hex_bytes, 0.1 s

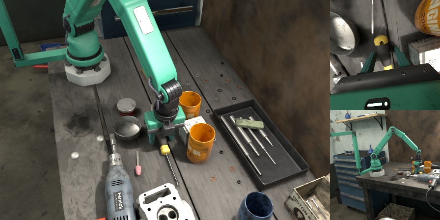R 12 753 594, -7 99 8, 95 4 32, 53. Camera 771, 2 72 69, 100 -3 0

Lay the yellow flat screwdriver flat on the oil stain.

805801805800800800E37
